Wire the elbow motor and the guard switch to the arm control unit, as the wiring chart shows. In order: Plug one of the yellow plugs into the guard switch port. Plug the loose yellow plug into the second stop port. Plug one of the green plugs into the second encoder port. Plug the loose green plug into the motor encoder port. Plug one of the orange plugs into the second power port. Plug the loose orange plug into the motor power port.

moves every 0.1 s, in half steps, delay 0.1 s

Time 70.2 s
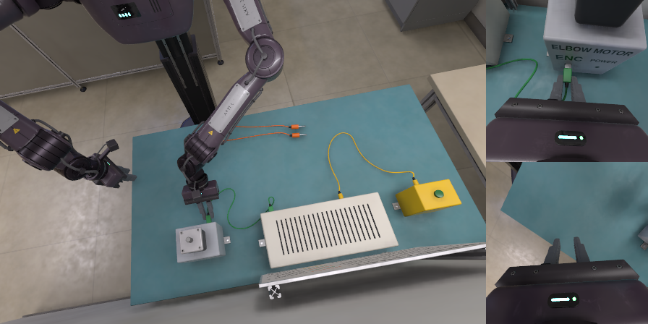C567 R384686318517597519575500434027e324580347 L448708284510577437401500484015e500620369

L509496477498500500500
L509494475
L509494477
hold
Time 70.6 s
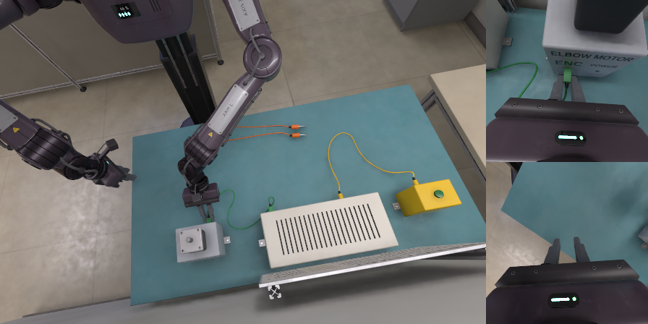C567 R384686318517597519575500434027e324580347 L449708282510577437401501485015e499620368

hold
L508496483494498501500
hold
hold
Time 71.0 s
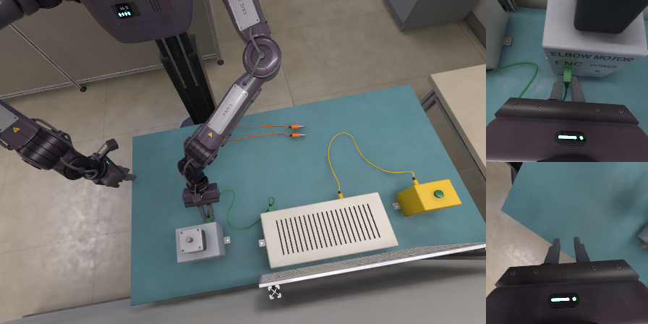C567 R384686318517597519575500434027e324580347 L449708282510577437401500485015e499620368

hold
L503496495498500500500e497492495
L501498506e500496498
L500500508498500500500e500498500
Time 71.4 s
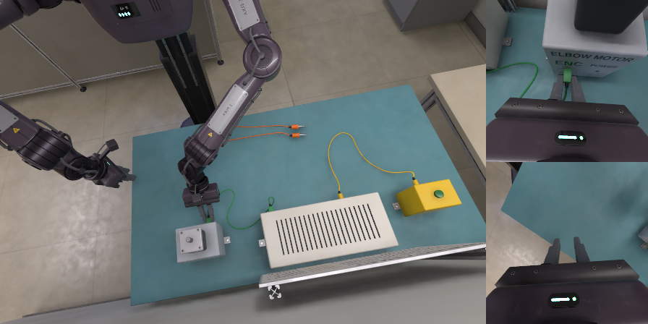C567 R384686318517597519575500434027e324580346 L449708282510577437401500485015e499619368

hold
hold
hold
L501498506502500500514
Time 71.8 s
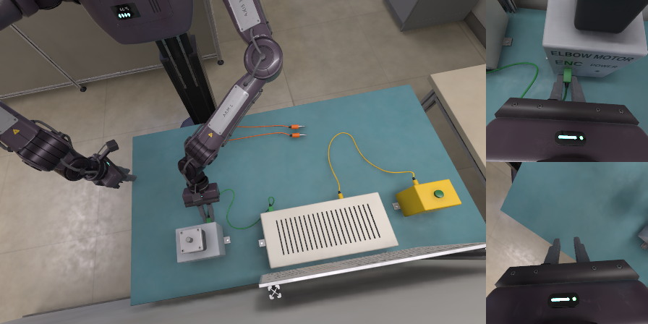C567 R384686318517597519575500434027e324580347 L449708282510577436401500485015e500619368

L499498504
hold
L502500502
hold
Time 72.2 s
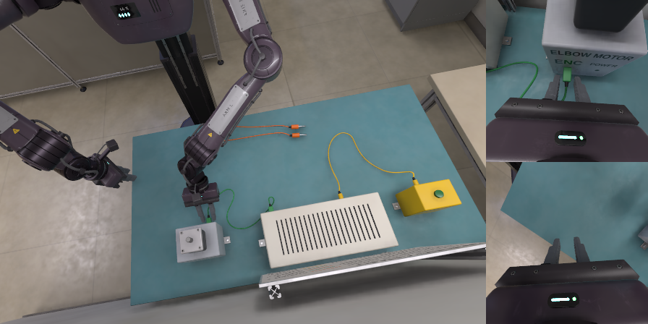C567 R384686318517597519575500434027e323580347 L449708282510577437401500485029e499619368

L502498500
hold
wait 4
L500470510498500500503
L504442521500498500500
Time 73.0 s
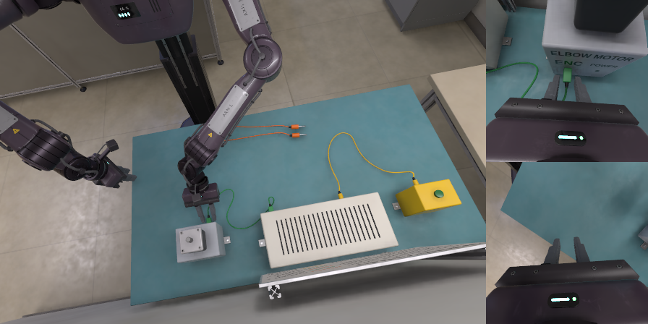C567 R384686318517597519575500434027e324580347 L449708282510577437401500485029e499619368

L529436547502486500500
L560446573504472501500e552504532
L582470584504460501500e548518541
R502498502 L593492588504452501500e538534549
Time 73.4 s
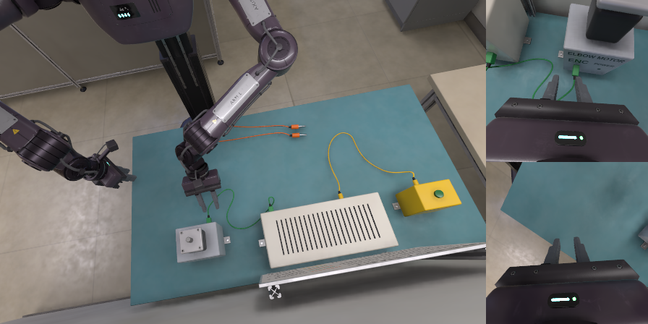C567 R384686318517597519575500434027e323580347 L455696291516578439403500474032e510617372

L597504591506450501500e530550560
L597506589505450503500e518574584
L597506591505450503500e503586597
L595508590506452501500e482582590
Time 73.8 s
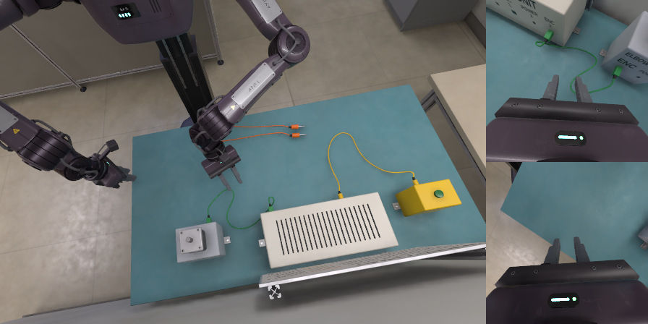C567 R384686318517597519575500434027e324580347 L473695308532580449416500446032e517628387

L579506577504458501500e463580584
L567506566502464502500e451574592
L565506566503466503500e455560594
L575508576504462501500e464542599
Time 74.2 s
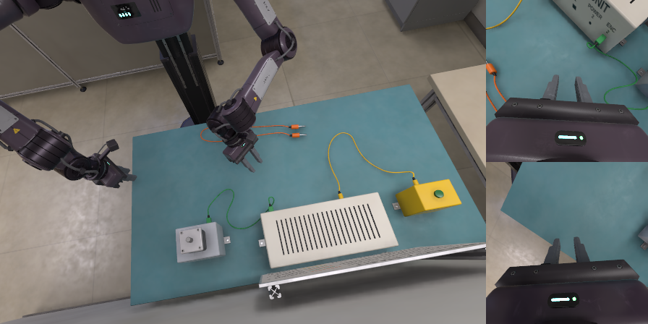C567 R384686318517597519575500434027e324580347 L493696326545582465441499420032e511645409

L585508590503454503500e480524602
L592506596503450505500e488510600
L592508594501450504500e486504583
L587522589502452502500e491500559
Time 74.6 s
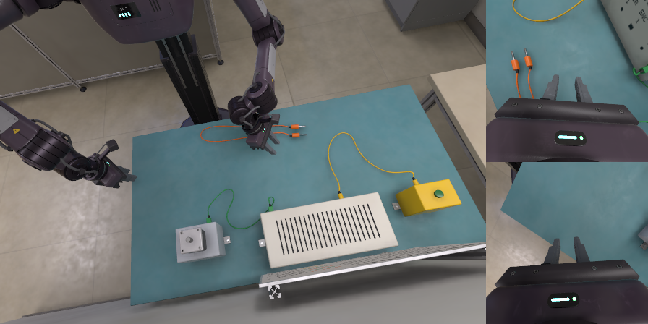C567 R384686318517597519575500434027e324580347 L509697342550584482466500406032e505652432

L580540581502454502500e503492544
L560546562499464504500e517486526
L536542541500476502500e524484511
L518526522500486500500e518490502
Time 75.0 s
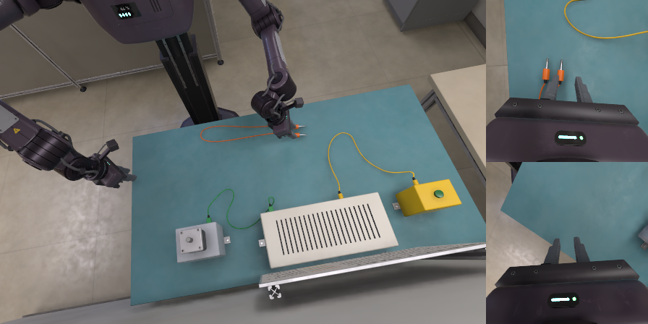C567 R384686318517597519575500434027e324580347 L529705362550586502503500400032e505650443

Le507498497
L498500502
hold
hold
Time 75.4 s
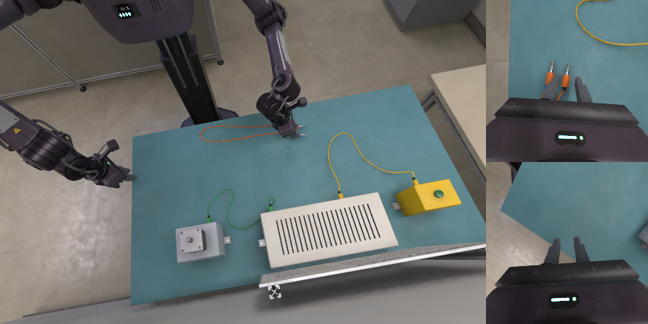C567 R385686318517597519575500434027e324580346 L531709364550586505510500400032e508649444

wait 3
L500498502
L498498502
hold
hold
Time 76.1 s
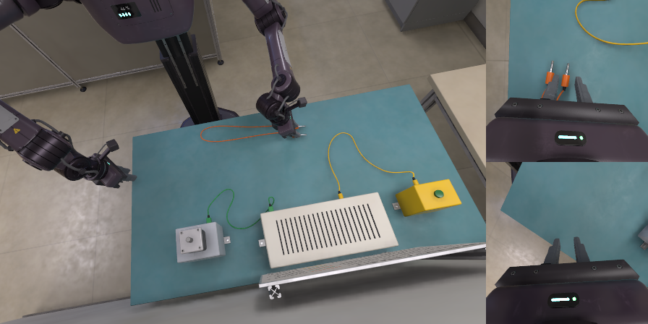C567 R384686318517597519575500434027e324580347 L531708364550586505509500400032e508649444

hold
L500514502500510500500
L499530504500516500500
L501534504500512500500e548468498
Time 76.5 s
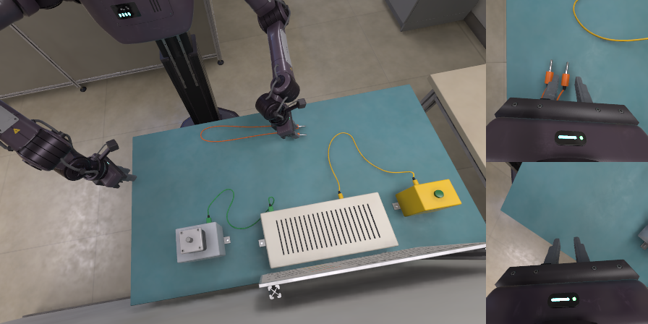C567 R384686318517597519575500434027e324580347 L531711364550586502504500400032e511647444

L500530502500504502486e528482496
L499522504
L500512502
hold
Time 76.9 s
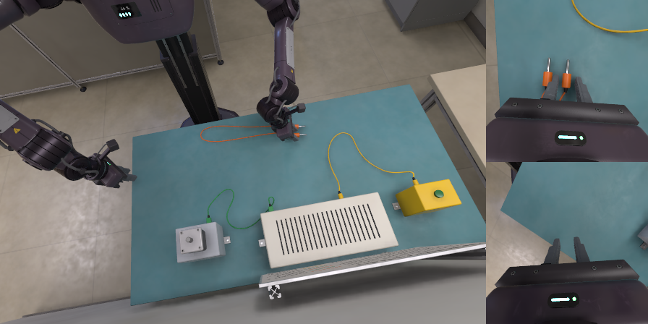C567 R385686318517597519575500434027e324580347 L531717364550587501501500400032e518642444

hold
hold
L500500502500500500491
L500500502500500500491
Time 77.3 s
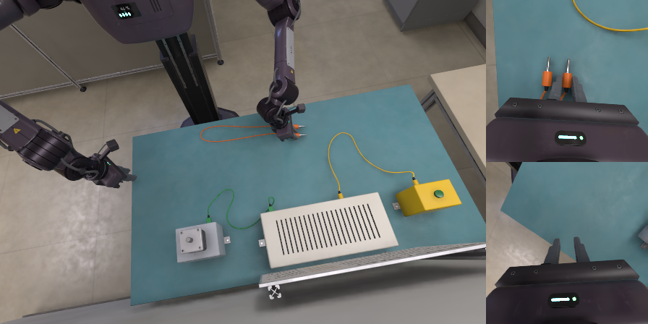C567 R385686318517597519575500434027e324580347 L531717364550587501501500400017e519641444

L500500502500500500492
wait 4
L498468500
L495436495500504500500
L489430467500528500500
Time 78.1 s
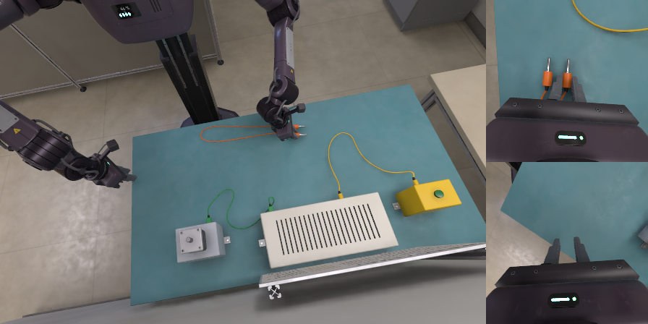C567 R385686318517597519575500434027e324580347 L531715364550587501501500400017e517643445

L482440435500554498500
L478460413500566500500
L473484410500570502500
L472496412500572502500
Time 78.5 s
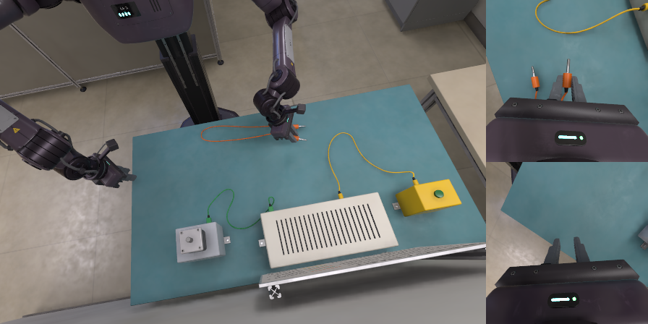C567 R384686318517597519575500434027e324580347 L528703354548587487473500404017e519642441

L472498414500572502500
L470496414500572502500
L469498409500572502500
L467504399500572502500
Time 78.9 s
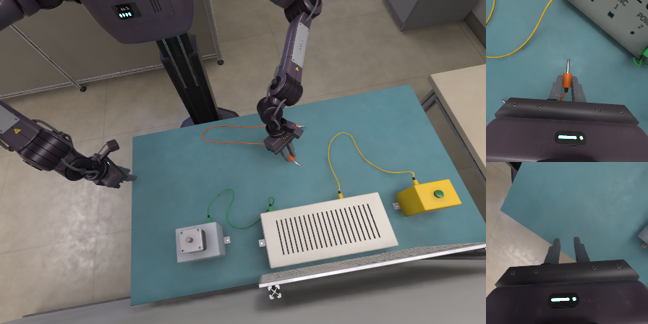C567 R385686318517597519575500434027e324580347 L521702331532587463423501437017e532630430

L468510393500566502500
L478516403500546502500e476514423
L486518423500526502500
L492512453498514500500
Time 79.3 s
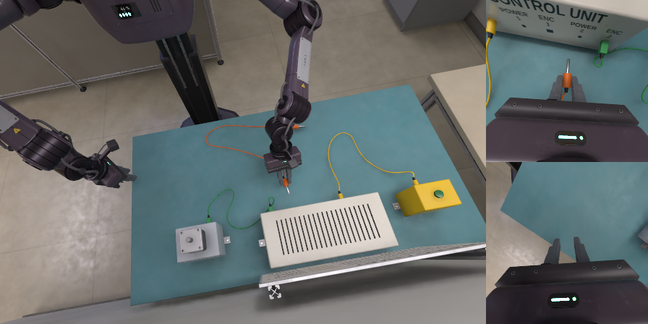C567 R385686318517597519575500434027e324580347 L515705309511588454402500478017e530631416

L495506476498506500500
L498500491
hold
L500500502500500500500
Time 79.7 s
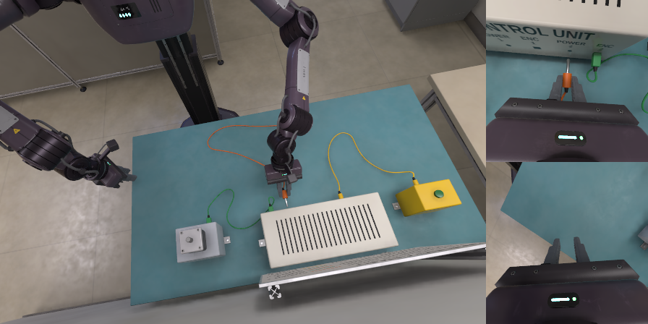C567 R385686318517597519575500434027e323580347 L514707302508588452401500484017e527633410

L500500502
hold
hold
hold
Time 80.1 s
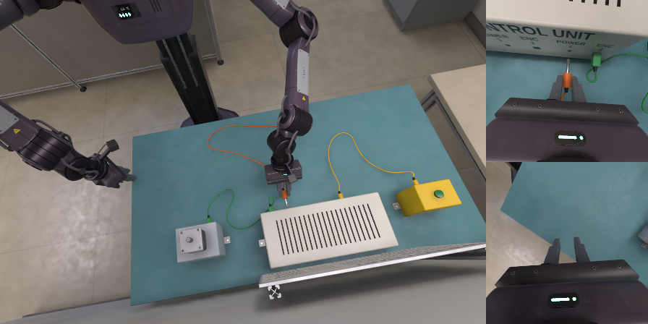C567 R385686318517597519575500434027e324580347 L514707301507588452401500485017e527633409

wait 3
L499498504
hold
hold
L500498502
L500498500
L499498496
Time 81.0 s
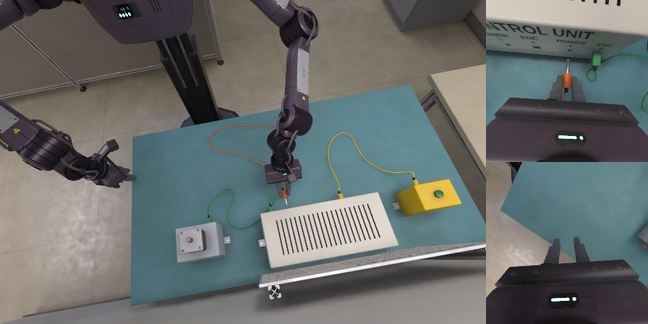C567 R385686318517597519575500434027e324580347 L514707302508588452401500484017e527633410

L498498489
L501498488
L501498488
L500498490
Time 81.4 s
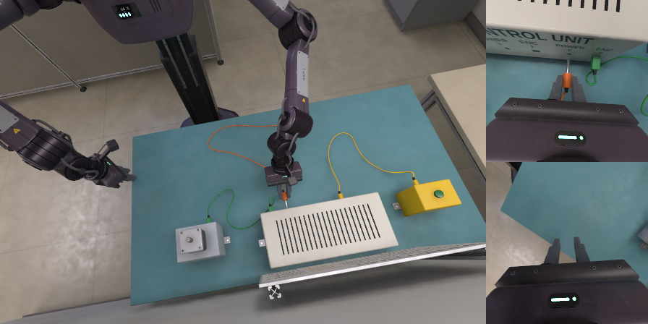C567 R384686318517597519575500434027e324580347 L515707300508588452401500484017e526633408

L500498492
L501496494
L501496494
hold
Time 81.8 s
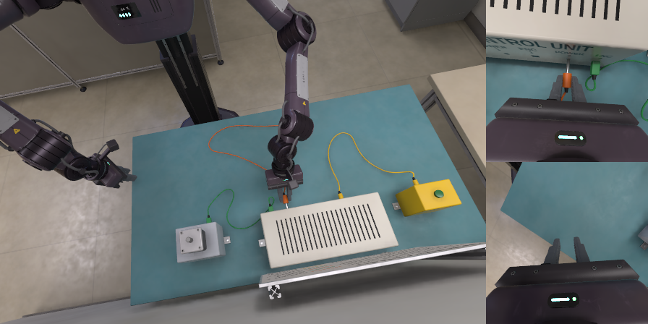C567 R385686318517597519575500434027e324580347 L515707297507588452401500484017e525633406

hold
hold
L501498488
L503498476
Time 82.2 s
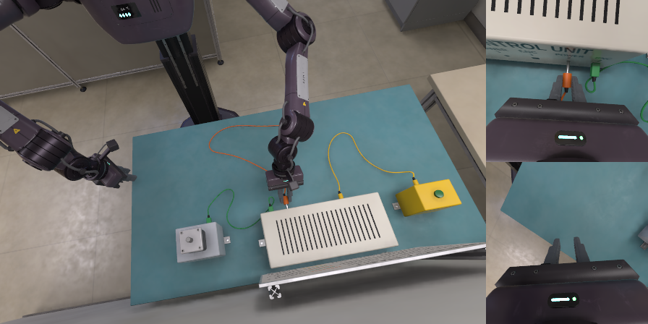C567 R384686318517597519575500434027e324580347 L515707296507588452401500484017e525633405

L504496474498500500500
L503496476
L503496478
L504496474
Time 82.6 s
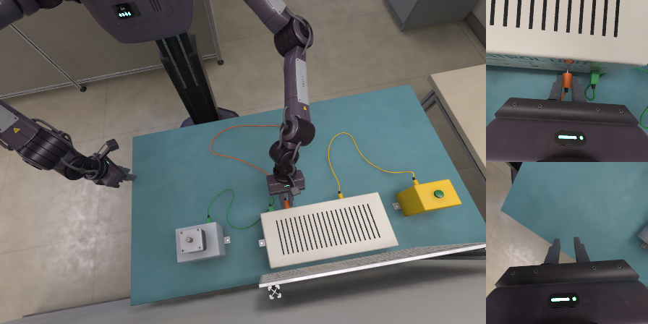C567 R384686318517597519575500434027e324580347 L515707293507588453401500485017e522633401

L504496472
L501494476496498499500
L501494484
hold
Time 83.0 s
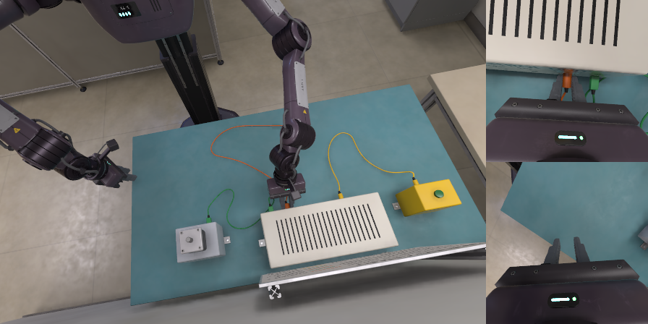C567 R384686318517597519575500434027e324580346 L516707290508588453401501484017e521633398

L502494484494500501500
hold
hold
L501496496498500500500
L499498506
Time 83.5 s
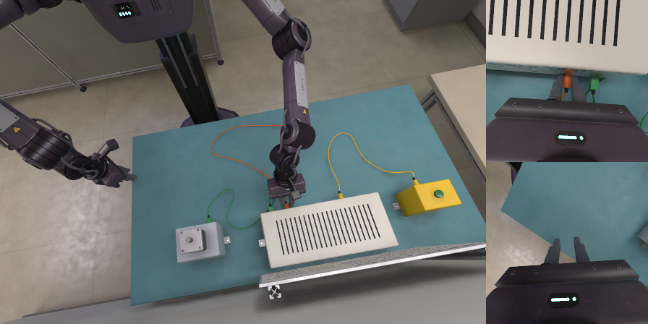C567 R384686318517597519575500434027e324580346 L516707290508588453401501485017e521633398

L498498508500500500500
hold
hold
hold
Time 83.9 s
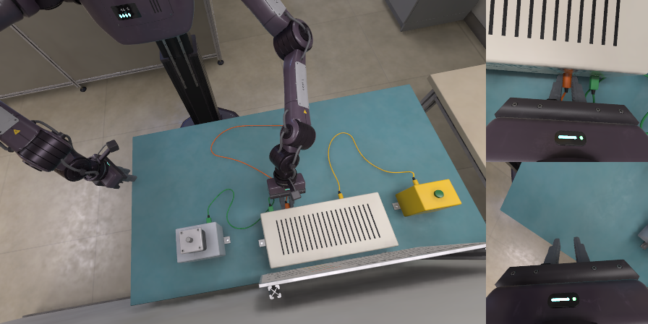C567 R384686318517597519575500434027e324580347 L516707290508588453401501484017e522633399

L499498506500500500514
L499498504
L499498504
hold
L499498504
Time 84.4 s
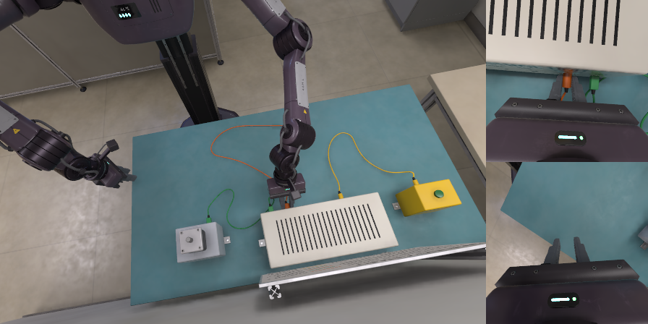C567 R384686318517597519575500434027e323580347 L516707290508588453401501484025e521633399

hold
L500498500
hold
hold
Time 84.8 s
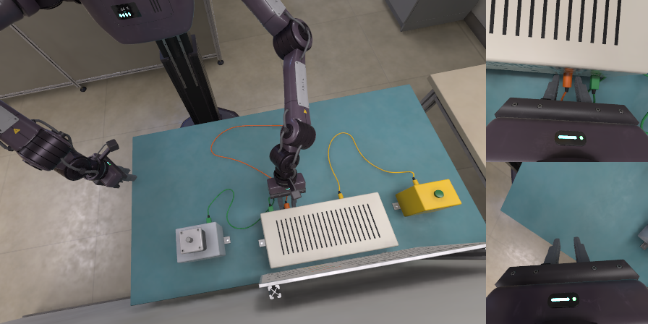C567 R385686318517597519575500434027e324580347 L516707290508588453401501484031e521633399

hold
R484498500500500500503 L497472512
R466500499 L498448528500496500500
R448500495 L505448562500478500500e529492545
R438498494 L514460595500460500500
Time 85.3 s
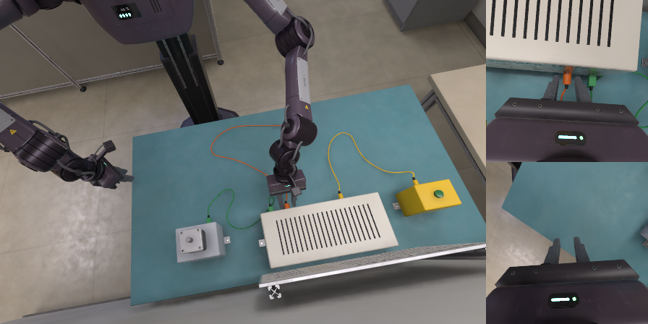C567 R381686317517597519575500434027e322580348 L516702293509588453401501483031e524632402

R447498497e476512515 L520478613498448500500
R464498496 L523494618498440500500
R482500498 L525504620500436500500
L527506621500436500500
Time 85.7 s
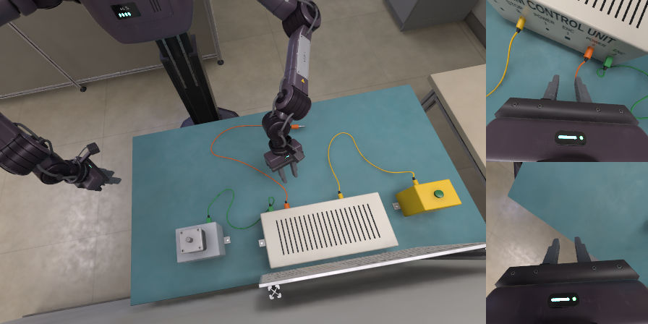C567 R370686316517597519575500434030e316581352 L520696316525587458414500448031e530632419

L526506623500438498500
L524504622500438498500
L520506621500438500500e417570570
L520512623500438498500e394572581
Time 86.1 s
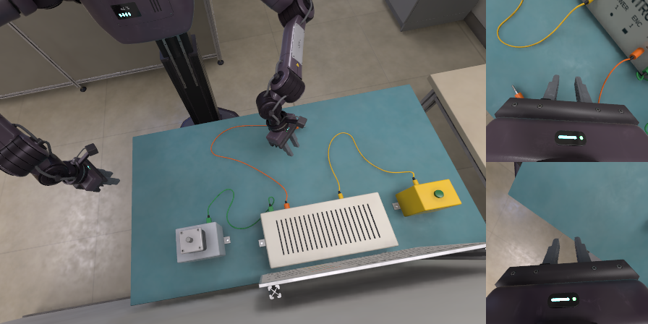C567 R370686315517597519575500434030e316581352 L524697339540587472442500418031e526637434

L520530623502440498500e426536576
L518544613502446498500e474496562
L515548581500462498500e509476541
L510542549500478498500e522478521
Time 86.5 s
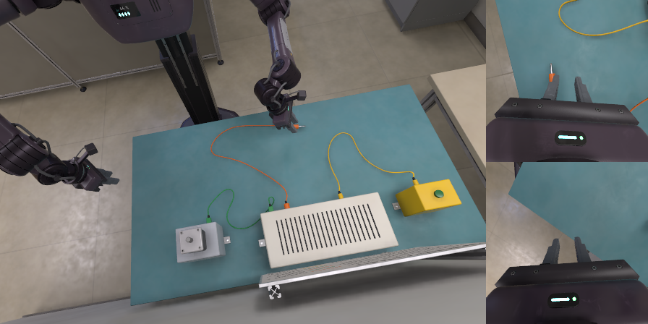C567 R369686316517597519575500434030e316581352 L529703368549587494489500401031e511644452

L505524524500490498500e513486507
L500506508e502494500
Le497500497
hold
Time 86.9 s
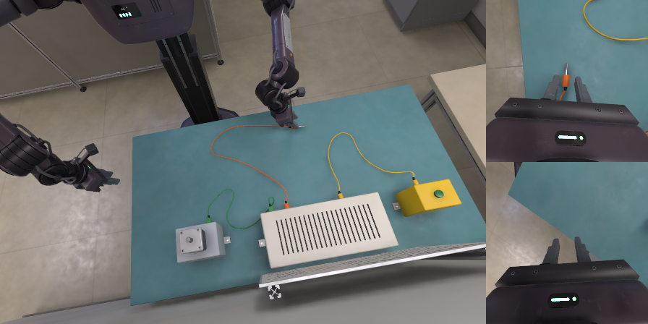C567 R370686315517597519575500434030e316581352 L531708374550586500499500400031e515641455

hold
hold
hold
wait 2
L498500500
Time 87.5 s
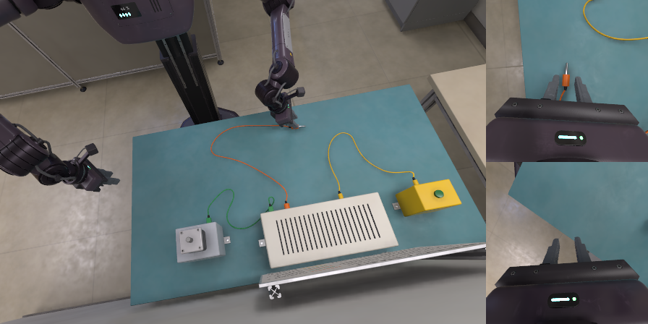C567 R370686316517597519575500434030e316581352 L531708374550586500499500400031e515641455

hold
hold
hold
L502516502
L502532500500498502500
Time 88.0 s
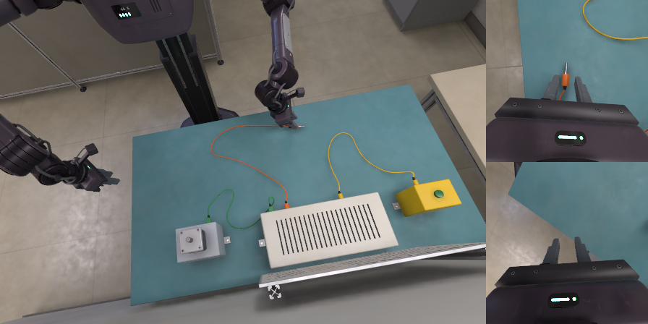C567 R370686316517597519575500434030e316581352 L530709374550586499499500400031e515641455

L502534500
L500530502500500500487
L502520502
L500512502
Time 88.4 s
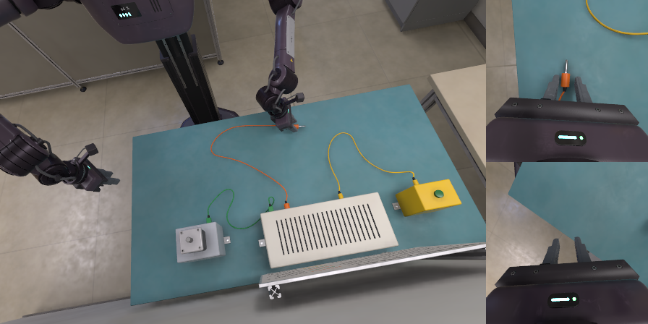C567 R370686316517597519575500434030e316581352 L531716373550586500500500400031e521637451

hold
L499500504
hold
L500500502500500500491
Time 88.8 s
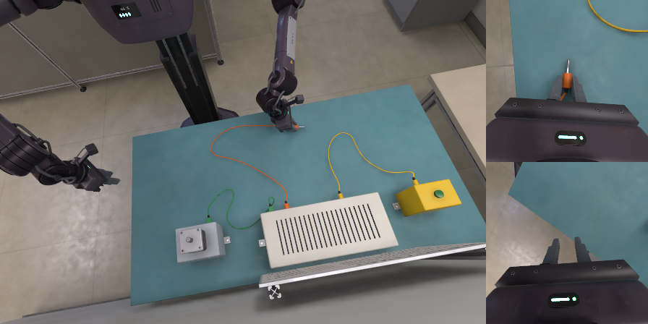C567 R370686316517597519575500434030e316581352 L531717374550586500500500400018e523636451

L500500500500500500491
L500500502500500500492
L500500502500500500492
L500500502500500500492
hold
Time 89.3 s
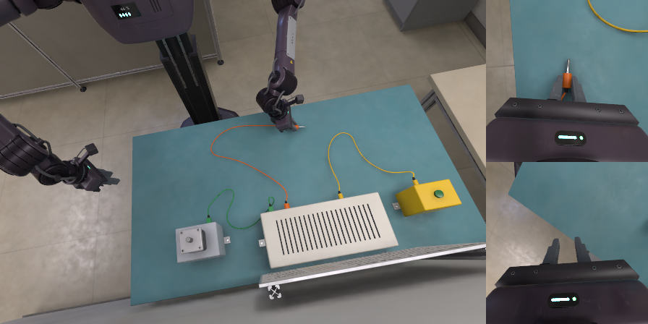C567 R370686316517597519575500434030e316581352 L531717374550586500500500400016e523636451

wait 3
L498470500
L493440496500502502500
L469430481500512500500
L440434458500524498500
